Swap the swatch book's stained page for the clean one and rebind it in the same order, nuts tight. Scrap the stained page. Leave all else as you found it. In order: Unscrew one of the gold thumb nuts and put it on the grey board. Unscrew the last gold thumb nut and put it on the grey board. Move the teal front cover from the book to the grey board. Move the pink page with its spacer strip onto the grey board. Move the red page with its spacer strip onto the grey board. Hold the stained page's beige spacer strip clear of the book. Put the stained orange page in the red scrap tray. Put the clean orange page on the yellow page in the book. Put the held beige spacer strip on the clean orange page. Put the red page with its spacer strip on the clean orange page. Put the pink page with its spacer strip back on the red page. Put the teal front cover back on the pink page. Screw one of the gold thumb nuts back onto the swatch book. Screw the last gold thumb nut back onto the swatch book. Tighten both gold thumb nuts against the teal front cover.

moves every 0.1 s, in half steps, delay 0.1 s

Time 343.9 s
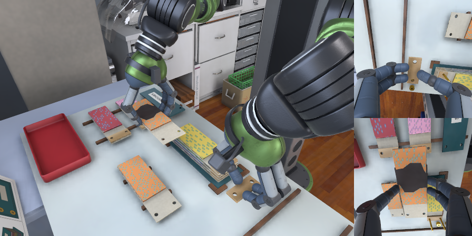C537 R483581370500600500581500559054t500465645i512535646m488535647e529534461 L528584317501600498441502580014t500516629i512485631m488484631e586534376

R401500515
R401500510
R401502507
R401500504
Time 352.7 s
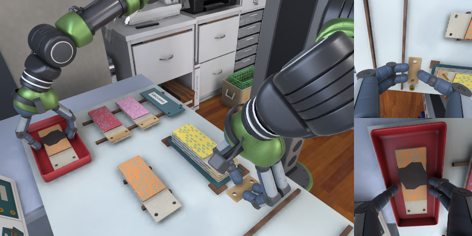C537 R421599372500600499581501559063t500460645i512540646m488540647e491510440 L528583317502600498441502580014t500516629i512485631m488485631e586534376

R501458504t500499500
R501458501i500498500m500499500 L501498501
R501470501t500501500
hold
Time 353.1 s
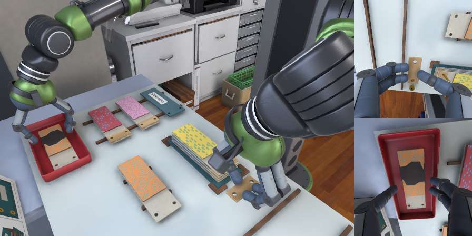C537 R421593372500600499581501559066t500459645i512542646m488541647e493513443 L528583317502600498441502580014t500516629i512485631m488485631e586535376

Rm500499500
hold
hold
R511496497t500495500i500504500m500504500
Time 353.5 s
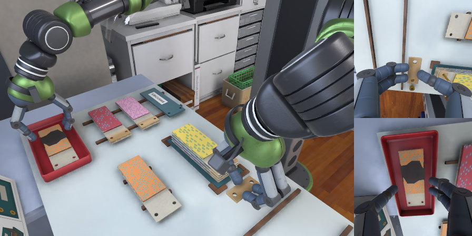C537 R421592372500600499581500559064t500460645i512540646m488540647e493514443 L528584317502600498441502580014t500516629i512485631m488485631e586534376

R523494492
R537492484t500496500
R546490478
R557488473
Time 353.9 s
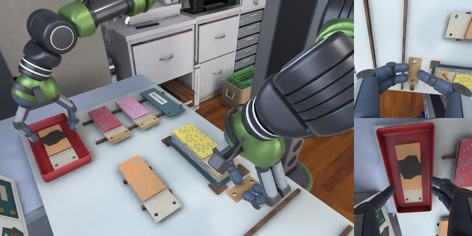C537 R425591370500600499581501559071t500455645i512544646m488544647e496515443 L528584317502600498441502580014t500516629i512485631m488485631e586534376

R567488466
R576486460
R584488458501500499500
R589490453
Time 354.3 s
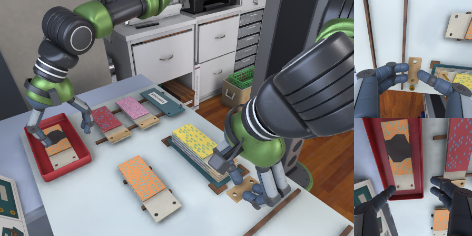C537 R437589363500600499581501559072t500455645i512544646m488544647e502518443 L528584317502600498441502580014t500516629i512485631m488485631e586534376

R590492452
R591496451
R589496451
R590500452500500500500 Lt500496498i500502499
